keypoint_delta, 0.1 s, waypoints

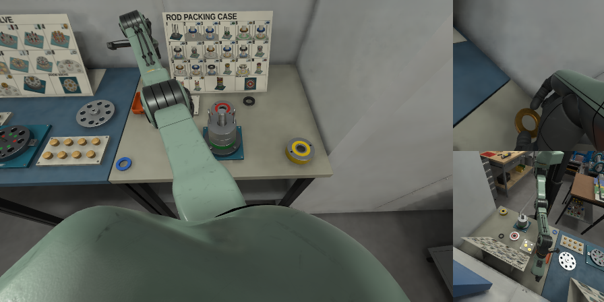R -327 536 762, 0 100 0, -21 0 98, 27, tips 22 24 129, 22 88 131, 8 53 79, -13 51 70. Base. Head 34 58. Camera 612, 0 85 53, 100 0 0

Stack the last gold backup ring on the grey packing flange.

R499492499498500517504499487t500514496i502486495m500500500r500500500 B500500499 E499500
